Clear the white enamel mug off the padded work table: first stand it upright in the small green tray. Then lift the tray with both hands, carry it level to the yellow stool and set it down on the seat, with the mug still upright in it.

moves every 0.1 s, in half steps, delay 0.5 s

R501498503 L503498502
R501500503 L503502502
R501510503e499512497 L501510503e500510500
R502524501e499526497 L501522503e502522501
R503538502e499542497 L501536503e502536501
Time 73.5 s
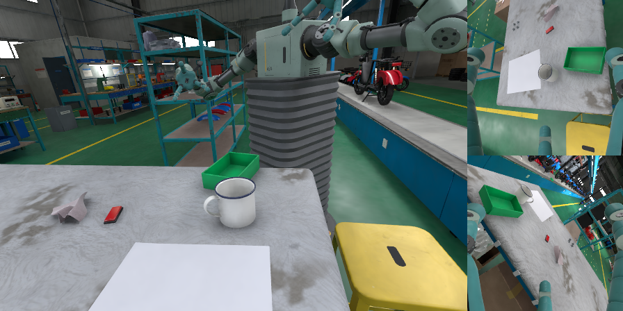C522 R449514482521516404409467474142t500418647i571541647m429541647e456533600 L539477402425559471478520596142t500582647i571459647m429459647e628490395

R503548502e501552498 L503550502e498554499
R501558503e504558498 L503560502e492568497
R501556503e504556498 L503558502e494564499
R501548503e501550498 L502548501e498552499
R502544501e499548497 L502544501e500546500
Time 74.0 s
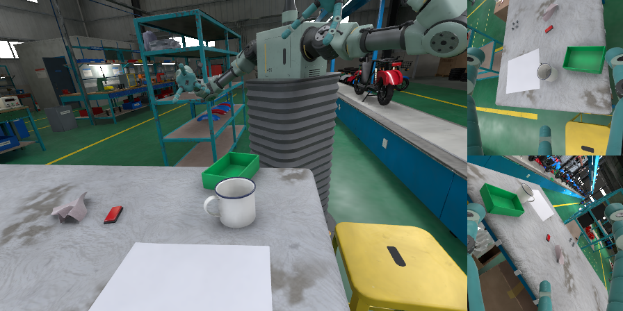C522 R449518482521516404409467474142t500418647i571541647m429541647e457537600 L539481402425559471479520596142t500582647i571459647m429459647e627494395

R502542501e497546498 L503542502e502542501
R502546501e498550496 L502546504e502546501
R501546503e498550499 L502546504e502548501
R501546503e499550497 L501546503e502546501
R501546503e499548497 L502546501e500548500
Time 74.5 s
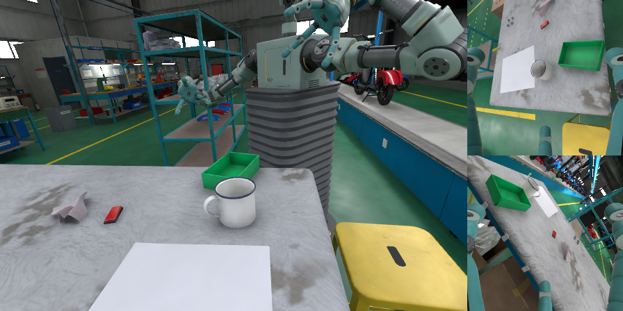C522 R449530482521516404409467474142t500418647i571541647m429541647e457546600 L539492402425559471479520596142t500582647i571459647m429459647e626505394

R501546503e499548497 L502546501e500548500
R502546501e499550497 L503546502e500548500
R502544501e499548497 L503544502e502546501
R502542501e499546497 L502542504e502542501
R502540504e498544499 L501540503e500542500
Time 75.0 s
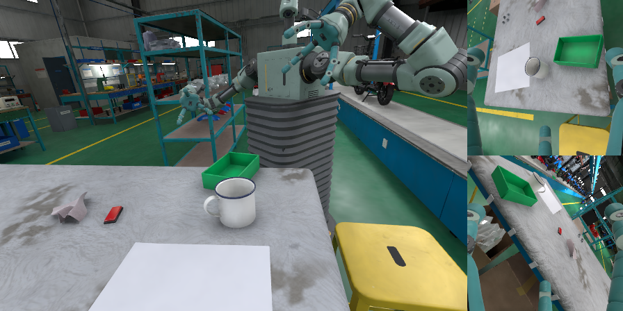C522 R449540482521516404409467474142t500418647i571541647m429541647e457557600 L539503402425559471479520596142t500582647i571459647m429459647e627515394

R502542504e498548499 L501542503e500544500
R501542503e497548498 L502542501e502542501
R502536501e493546496 L502536501e510534504
R502524501e495532497 L502526501e510522504
hold
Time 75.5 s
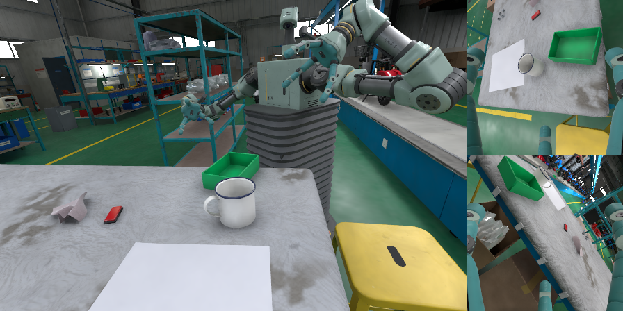C522 R449552482521516404409467474142t500418647i571541647m429541647e457569600 L539514402425559471479520596142t500582647i571459647m429459647e627528394

R501502503
hold
hold
hold
hold
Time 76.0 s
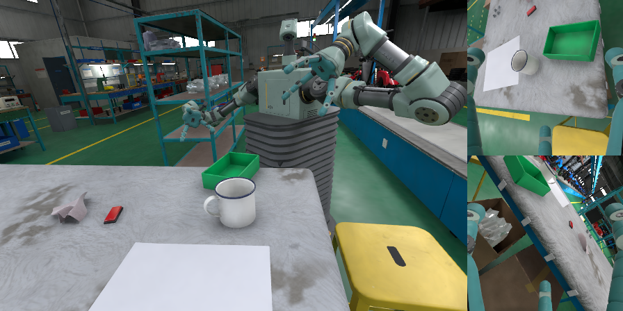C522 R449559482521516404409467474142t500418647i571541647m429541647e456578600 L539522402425559471478520596142t500582647i571459647m429459647e628534395

L494502494498502499500
L485506483498504499500t500499501i498501501m502501501
L468514461495508497500t500499500i499500500m501500500
L451520443495512497500i499501500
L441526432493514496500t500496501i495503502m505503502e499490497
L440528430492514497500t500501500i500501500m500501500e485496493
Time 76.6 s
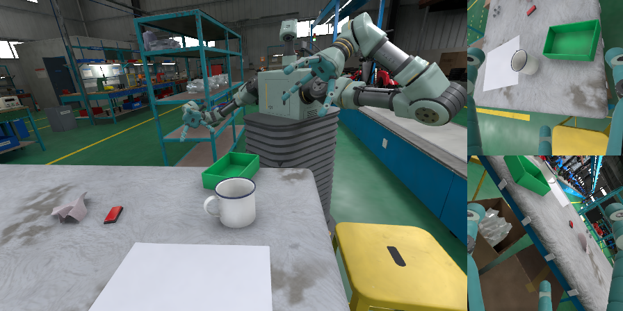C522 R449559482521516404409467474142t500418647i571541647m429541647e456578600 L539522402425559471479520596142t500582647i571459647m429459647e628534395

L438528426490514496500t500499501i498501501m502501501e458520481
L431530419489516495500t500496501i495503502m505503502e428542472
L420534412489518495500t500499500i500499500m500499500
L416536407490518494500t500495501i493504502m507504502
L417536406490518494500t500502499i502498499m498499499
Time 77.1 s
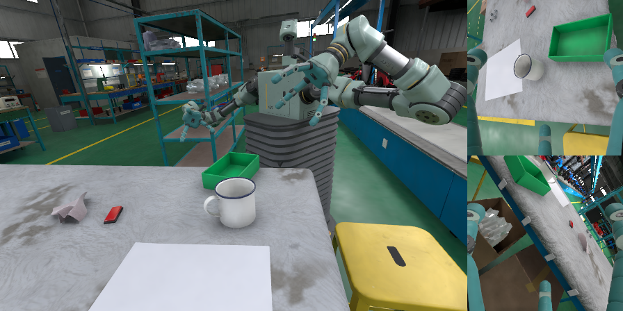C522 R449559482521516404409467474142t500418647i571541647m429541647e456578600 L528527390425561475488524596141t500579647i568461648m432461648e627533394

L417534406490518494500t500495501i494503501m505504501
L420534410489518495500t500501499i503498498m497498498
L425532416489516495500t500495501i495503501m505503501
L439526429490514496500t500503499i505497498m495497498
L455518448492510497500i504498498e435504495
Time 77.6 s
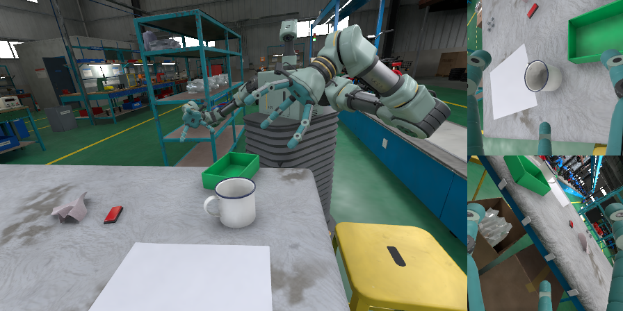C522 R449559482521516404409467474142t500418647i571541647m429541647e456578600 L511534370424562481502531595133t500576648i564463649m436463649e610542389

L472510469t500504498m495497498e454506497
L488504485t500502499
L498498496498500499500
hold
hold
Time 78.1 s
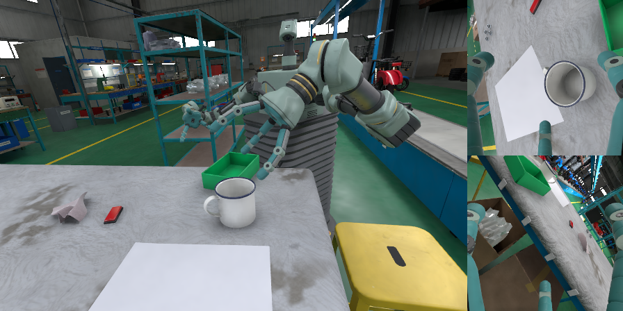C522 R449559482521516404409467474142t500418647i571541647m429541647e456578600 L496542353425564486515537592136t500577648i565462648m434462648e592544386

hold
hold
hold
L501494506
hold
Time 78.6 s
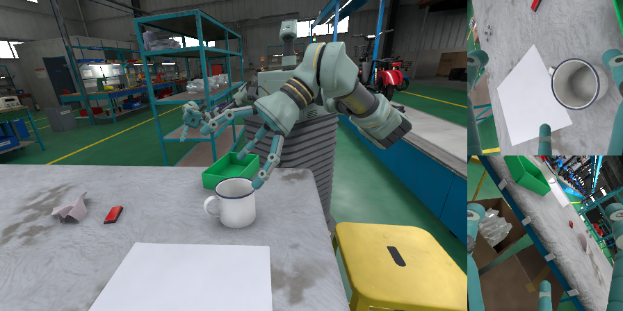C522 R449559482521516404409467474142t500418647i571541647m429541647e456578600 L494542351425565486516538591141t500579647i568461646m432461647e590544386

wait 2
L499506502
L494518501
L490536501
L486550500
L483560501
L483558501t500495500i496502500m503502500
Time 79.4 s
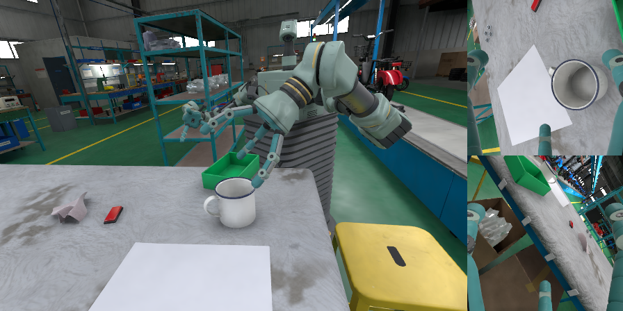C522 R449559482521516404409467474142t500418647i571541647m429541647e456578600 L494542351425565486516538591141t500579647i568461646m432461647e590544386

L488544500t500488500i489506500m510506500
L493528500t500488500i490506500m510506500
L499514502t500491500i490506500m509505500
Lt500495500i490506500m509505500
Lt500496500i490506500m510506500
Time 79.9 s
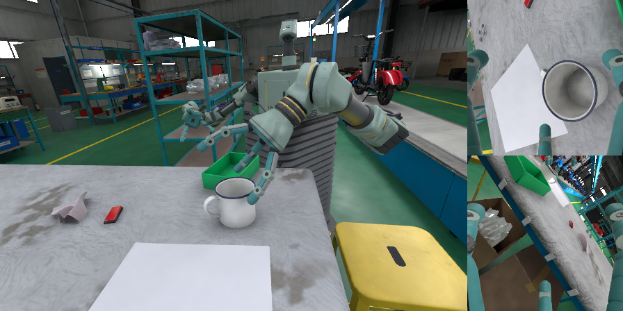C522 R449559482521516404409467474142t500418647i571541647m429541647e456578600 L491553351425565486516538591139t500578647i567461647m433461647e589550387

Lt500495500i490506500m510506500
Lt500493500i490506500m510505500
Lt500492500i490506500m510506500
Lt500492500i496503500m499499500
Lt500496500i496503500
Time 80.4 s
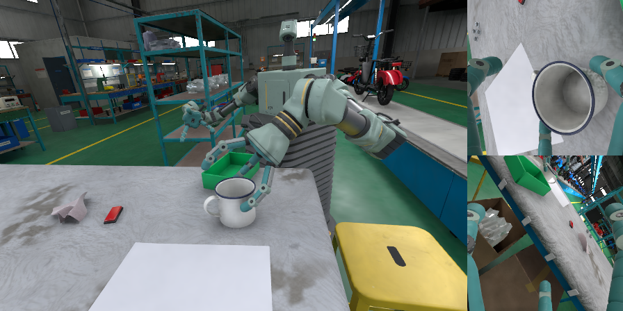C522 R449559482521516404409467474142t500418647i571541647m429541647e456578600 L490558350425565486516538591106t500564647i551470647m447470647e589552388

L501496503t500501500m504503500
Rt500502500i499500500m501500500 L501494503t500498500i492504499m511507499
R505496496501500498500t500505502i494497503m506497503 L501486503t500494500i489506498m516510498
R510496492505500496500t500503500i497499500m503499500 L501474503t500491500m512508498
R519492481509500494500t500504500i497498500m503498500 L501450503t500486499i490506498m513510498
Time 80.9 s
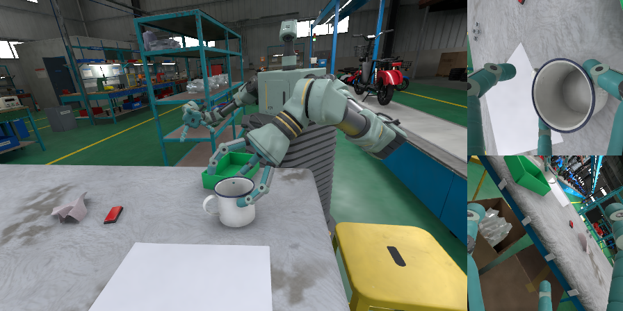C522 R449559482521516404409467474142t500418647i571541647m429541647e456578600 L490558350425565486516538591088t500555647i540477647m453472647e589552388

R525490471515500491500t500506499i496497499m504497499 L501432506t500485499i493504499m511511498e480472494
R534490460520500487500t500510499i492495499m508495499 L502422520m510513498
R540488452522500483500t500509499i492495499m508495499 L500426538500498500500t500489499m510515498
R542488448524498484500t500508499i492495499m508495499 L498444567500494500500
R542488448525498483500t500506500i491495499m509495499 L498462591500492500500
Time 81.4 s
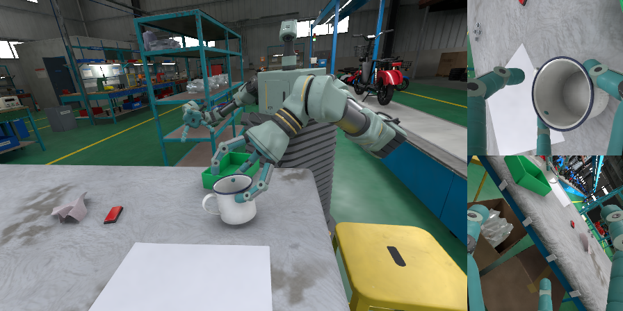C522 R450559480522518404408470474139t500422647i567539648m433539648e455577599 L490554350425565486516538591075t500556647i529483645m460473646e589550387

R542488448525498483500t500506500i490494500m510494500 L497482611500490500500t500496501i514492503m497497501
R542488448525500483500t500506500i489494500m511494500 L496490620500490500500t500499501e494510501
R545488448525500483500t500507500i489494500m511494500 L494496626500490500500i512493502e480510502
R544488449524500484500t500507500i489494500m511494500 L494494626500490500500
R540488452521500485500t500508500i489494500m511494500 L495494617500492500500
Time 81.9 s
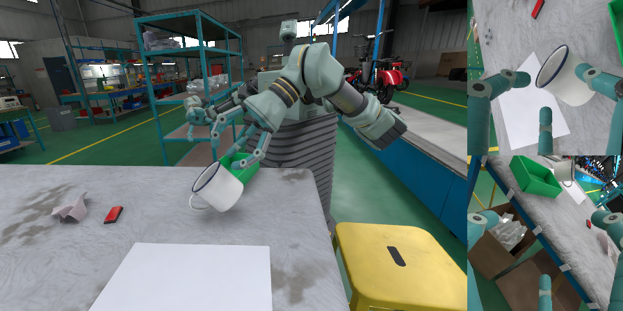C522 R459557470526531408406485469112t500435646i555532647m445532647e447569587 L489541360425565484513538591055t500545646i524486644m469486645e587544386

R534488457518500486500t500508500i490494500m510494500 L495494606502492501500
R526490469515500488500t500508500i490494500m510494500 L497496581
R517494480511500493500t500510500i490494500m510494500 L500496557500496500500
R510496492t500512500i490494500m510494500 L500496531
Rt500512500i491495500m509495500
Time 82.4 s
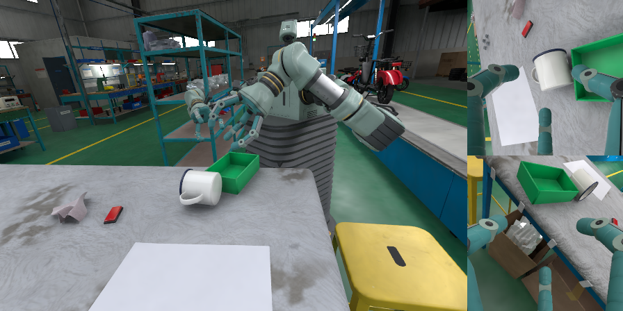C522 R467556459530542415405502468085t500444646i541524646m459524646e442563574 L488540384427564478506539592071t500544647i537478647m463478647e586545386

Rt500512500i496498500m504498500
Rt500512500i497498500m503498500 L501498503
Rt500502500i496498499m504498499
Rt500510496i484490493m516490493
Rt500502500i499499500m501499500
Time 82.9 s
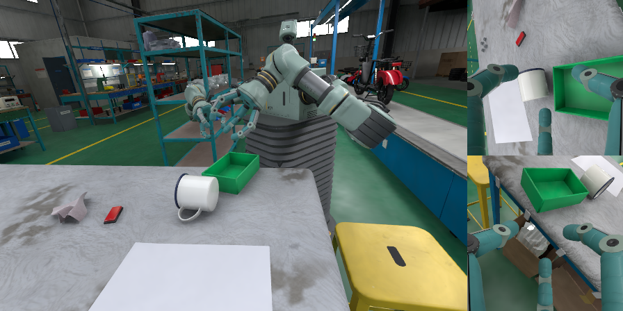C522 R471555453533548419406512468050t500461646i526515647m474515647e440557563 L488540397427564475503539592071t500544647i538478647m462478647e580543386

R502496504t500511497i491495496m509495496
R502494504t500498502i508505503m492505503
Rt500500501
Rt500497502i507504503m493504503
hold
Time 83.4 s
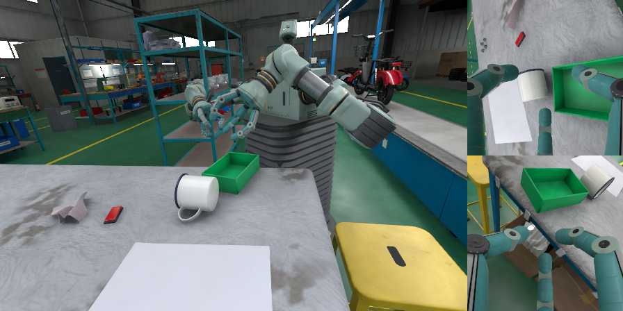C522 R471555453533548419406511468024t500474644i515508643m485508643e440557563 L488540397427564475503538592071t500544647i538478647m462478647e580543386

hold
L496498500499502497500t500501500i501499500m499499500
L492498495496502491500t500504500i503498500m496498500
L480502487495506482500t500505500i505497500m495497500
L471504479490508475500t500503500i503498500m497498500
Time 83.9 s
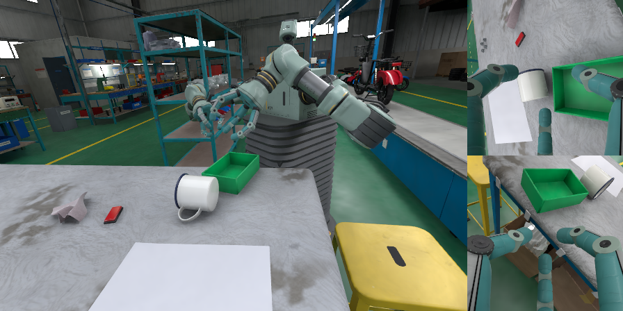C522 R472555454533548419406511468035t500474646i522513646m478513646e440557563 L488540397427564476503538592071t500544647i538478647m462478647e580543386

L459508472488510466500t500507500i507496500m493496500
L455508467486510463500t500504500i503498500m497498500e440436505
Re501502498 L451510465485510460500t500510500i509495500m491495500e440424509
L452510463483512459500t500503500i503498500m497498500e439416514
L452510463483512459500t500511500i510495500m490495500e435414521
L452510463483512459500t500504500i503498500m497498500e428418528
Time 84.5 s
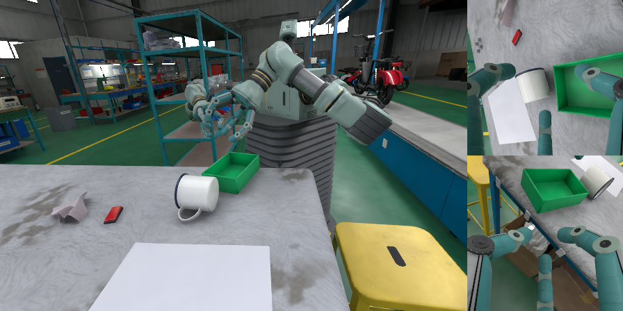C522 R472555453533548419406511468035t500474646i522513646m478513646e440557563 L484541394434571475511541590080t500548647i541476647m459476647e574537386

L452510463483512459500t500511500i510494500m490494500e423420537
L451510462483512459500t500502500i503498500m498498500e415424546
L451510462483512459500t500510500i509495500m491495500e407432555
L452510463484510462500t500502499i502499499m498499499e400448562
L456510465485510464500t500508499i507496499m493496499e399464567
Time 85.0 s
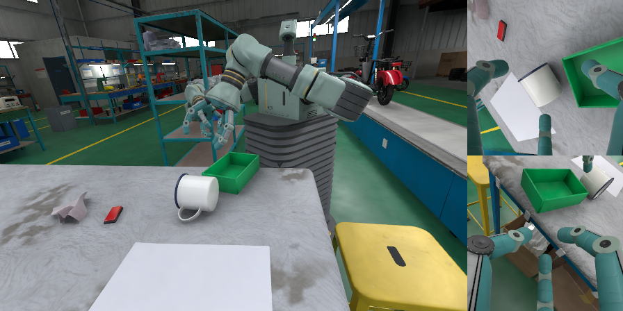C522 R472555453533548419406511468035t500474646i522513646m478513646e440557563 L474545386457585471532545583101t500559647i551471647m449471647e561520389

L461510471485510467500e405480568
L472504478490508475500t500504500i504498500m496498500e421490559
L482502487492504483500e441496546
L493500493
hold
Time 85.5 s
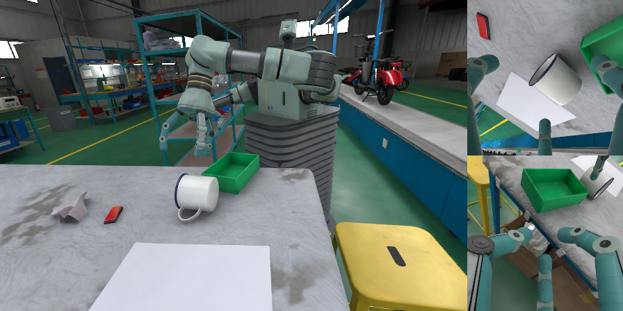C522 R471555454533548419406511468035t500474646i522513646m478513646e440557563 L463548377482591464553540575119t500568647i558466647m442466647e541505401

hold
hold
hold
hold
hold
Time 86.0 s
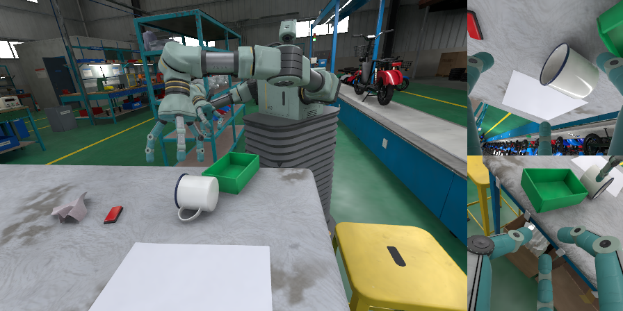C522 R471555454533548419406511468035t500474646i522513646m478513646e440556563 L458550373494591458562536570129t500572647i563464647m437464647e531503409

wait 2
L503506499500502500500
L505518496500504500500
L504536490500506500500
L502550485500506500500
L500560481501506503500
L500560481
L500556481
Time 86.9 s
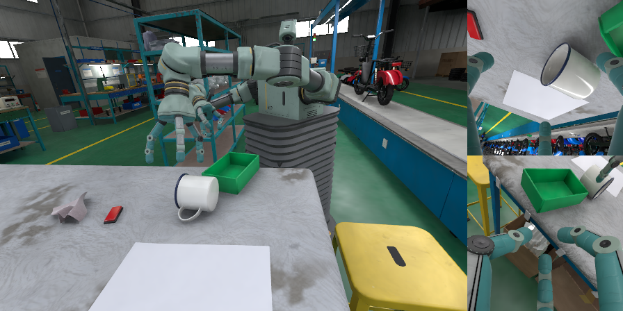C522 R471555454533548419406511468035t500474646i522513646m478513646e440557563 L458551372494591458563536569129t500572647i563464647m437464647e531504409

L500546486
L499530490
L500518496
hold
hold
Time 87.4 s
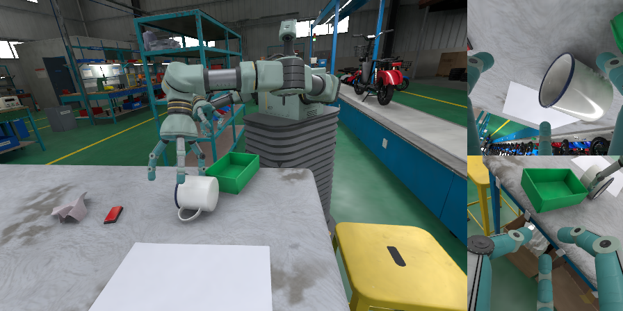C522 R471555454533548419406511468035t500474646i522513646m478513646e440557563 L458564368492591459565536567129t500572647i563464647m437464647e532512405

L503498502
Lt500490500i493504500m507504500
Lt500487500i490506500m510506500
Li490506500m510506500
Lt500494500i490506500m510506500
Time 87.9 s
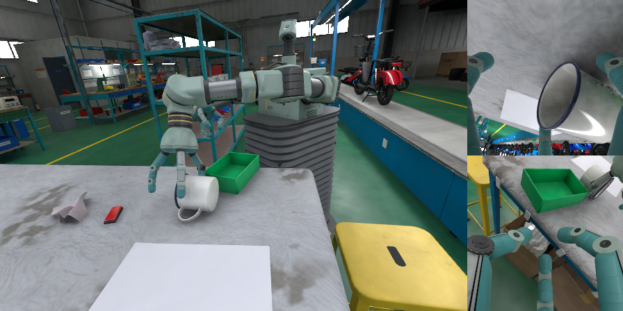C522 R471555454533548419406511468035t500474646i522513646m478513646e440557563 L457568366491591459565537567129t500572647i563464647m437464647e532515405

Lt500497500i490506500m511506500
Lt500497500i490506500m511506500
Lt500495500i490506500m510506500
Lt500492500i496502500m499499500
Lt500504500i496502500
Lt500499500m503503500
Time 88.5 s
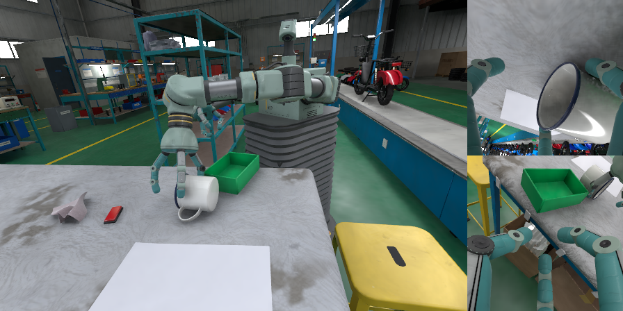C522 R471555454533548419406511468035t500474646i522513646m478513646e440557563 L457568366491591459565537567099t500559647i549472647m451472647e532515405

Lt500497500i492504499m512508499
Lt500489500i488507498m516510499
Lt500488500i488507498m515510498
Lt500485499i489507497m515512497
Lt500485499m513514497
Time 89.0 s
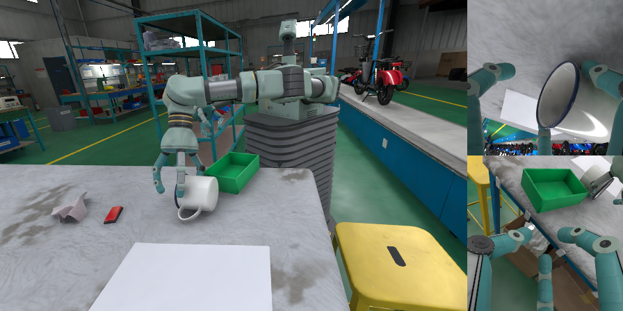C522 R471555454533548419406511468035t500474646i522513646m478513646e440557563 L457568366491591459565537567090t500558647i540477647m454472647e532515405

Lm512515498
Lt500487499i498501500m511517497
hold
hold
L504494500501500503500m510518497
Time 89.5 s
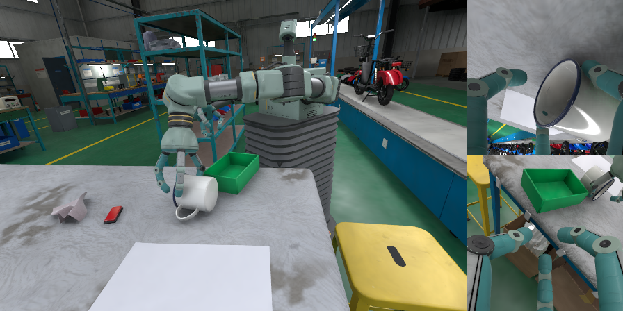C522 R471555454533548419406511468035t500474646i522513646m478513646e440557563 L457568366491591459565537567073t500555647i526485644m461471646e532515405

L507488500502500508500
L513480499504500517500
L518474497507500526500
L524468496510498532500m510519497
L528464494512498538500
L529466495511498540500
L530468493511500540500
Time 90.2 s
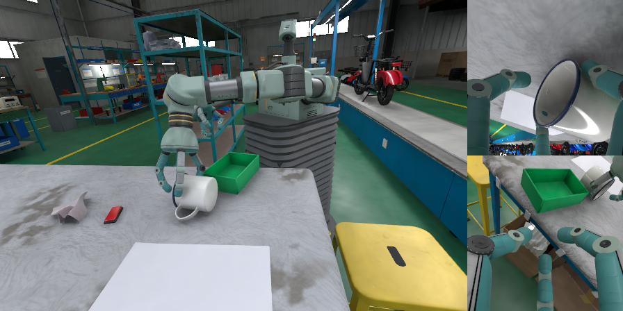C522 R471555454533548419406511468035t500474646i522513646m478513646e440557563 L457568366489591459564538567071t500555647i524486644m460472646e535514403

L532472494511498540500
L533474492512498541500
L533476492512498541500
L533478492511498540500m510518497
L535480493511498540500
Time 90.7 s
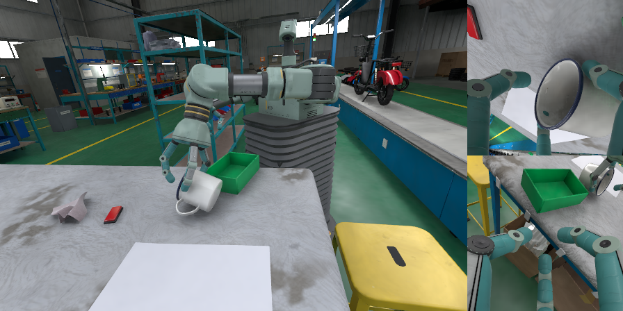C522 R472555454533548419406511468035t500474646i522513646m478513646e440557563 L462561365466588466552548571072t500556646i524486644m460474646e554517392

L535482493511498540500
L536484492510498541500
L535486493510498541500
L538486493508498540500
L538484493509498539500
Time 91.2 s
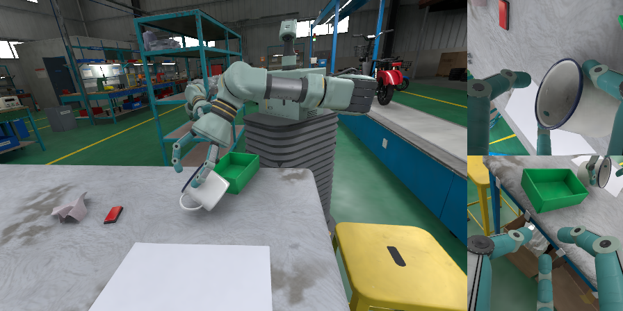C522 R472555453533548419406511468035t500474646i522513646m478513646e440557563 L468556363441576472535555576072t500556646i524486644m459474647e573525386

L538480493509496539500
L535476493511496540500
L535472493510496541500
L535468493508498540500
L536464495508496540500
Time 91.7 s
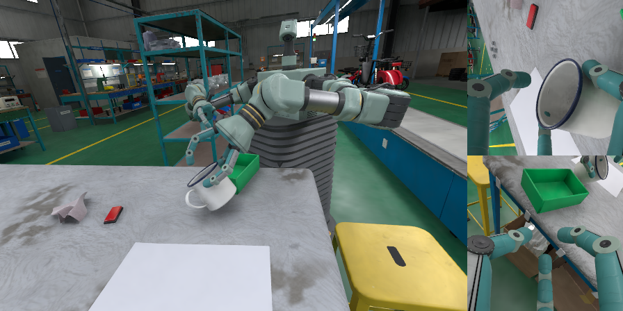C522 R472555453533548419406511468035t500474646i522513646m478513646e440557563 L475553361421557476516557581072t500556646i524486644m458475647e592534385

L534462495506496539500
L531462496507496538500
L528466496505498534500
L522472499503498525500
L513480501502498515500
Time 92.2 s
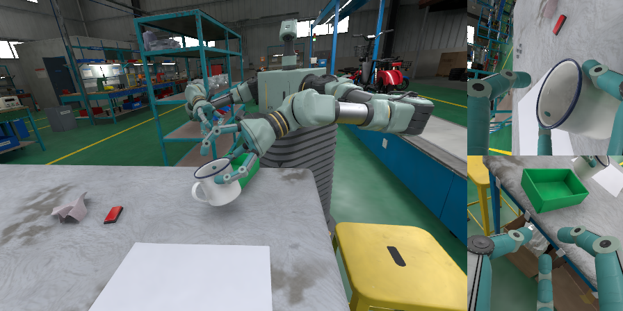C522 R472555453533548419406511468035t500474646i522513646m478513646e440557563 L482547359408532477497552585073t500556646i524486644m457475647e606538387

L507488504502500508500
hold
hold
L501496503
hold
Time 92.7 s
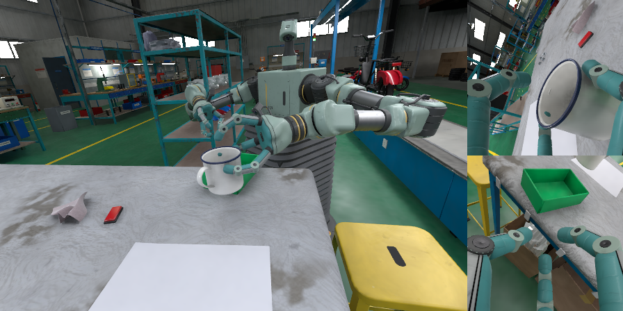C522 R472555453533548419406511468035t500474646i522513646m478513646e440557563 L488540357404510475483546587073t500556646i524486644m457475647e613541389

L501496503
L501498506
L501496513499502502500
L502496527499504502500
L504496550497508501500
L507496573497512501500
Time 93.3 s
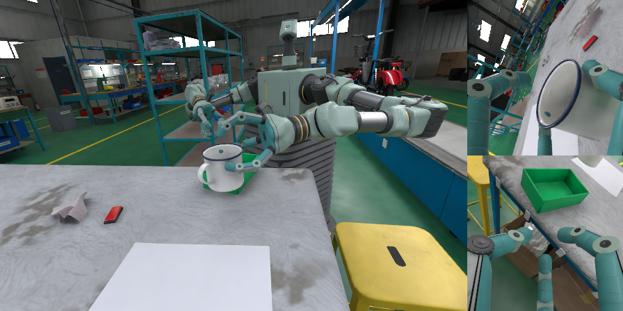C522 R472555453533548419406511468035t500474646i522513646m478513646e440557563 L489539357403508476482545588073t500556646i524486644m457475647e613541390

L510496594497516501500
L511496606497520501500
L511496615496522500500
L511496615496524500500
L509496607494522501500
L509496595497520501500
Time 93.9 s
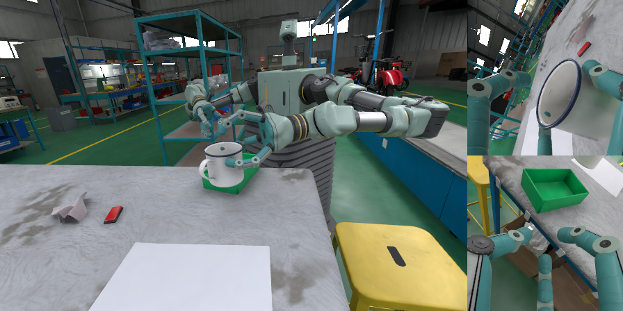C522 R472555453533548419406511468035t500474646i522513646m478513646e440557563 L489539366402507481486546588073t500556646i524486644m457475647e617542391

L507496573497514501500
L506498551497510501500
L504498528
L502498515
hold
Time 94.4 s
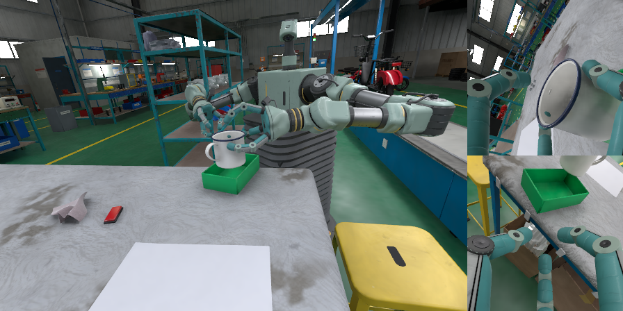C522 R472555453533548419406511468035t500474646i522513646m478513646e440557563 L491539387400507495499548588073t500556646i524486644m457475647e620541392

hold
hold
hold
hold
L500496504
